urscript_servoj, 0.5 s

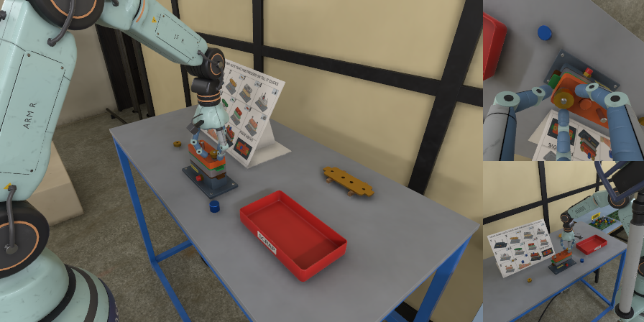R joints -26 22 99 -3 53 -70, 445 216 127, 1 0 -100, -13 99 0, 39, tips 0 -27 146, 24 14 147, -24 14 147. Torso joints 307. Base. Camera 185 -496 568, 37 76 -53, 89 -46 -4
servoj([-0.4556, 0.3906, 1.7302, -0.0574, 0.9305, -1.2149])
rq_move(185)
set_thumb([0.000, -0.027, 0.146])
set_index([0.024, 0.014, 0.147])
set_middle([-0.024, 0.014, 0.147])
set_torso([0.307])
set_base([0.000, 0.000, 0.0000])

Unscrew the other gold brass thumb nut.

servoj([-0.4550, 0.3907, 1.7298, -0.0555, 0.9314, -0.0188])
rq_move(186)
